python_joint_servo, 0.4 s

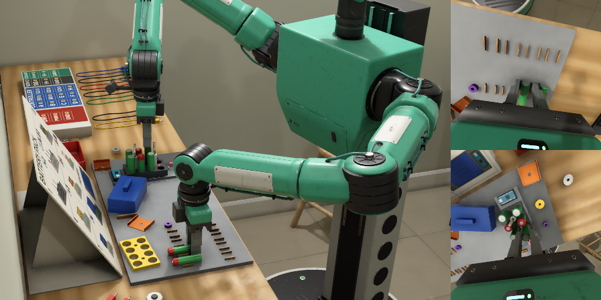R joints -45 137 38 119 111 -60 88, 499 -253 956, 0 0 -100, -53 -85 0, 17. L joints 91 31 -99 97 -90 81 48, 597 114 876, 0 0 -100, 30 95 0, 27. Torso joints 580. Camera 1294 1138 1767, -53 -71 -46, -81 59 3
right.servo_j([-0.790, 2.392, 0.656, 2.083, 1.937, -1.055, 1.537])
right.gripper.move(0.017)
left.servo_j([1.593, 0.540, -1.736, 1.686, -1.574, 1.413, 0.837])
left.gripper.move(0.027)
torso.move(0.580)

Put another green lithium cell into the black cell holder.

right.servo_j([-0.792, 2.392, 0.654, 2.085, 1.933, -1.051, 1.540])
right.gripper.move(0.000)
left.servo_j([1.591, 0.539, -1.737, 1.683, -1.576, 1.411, 0.835])
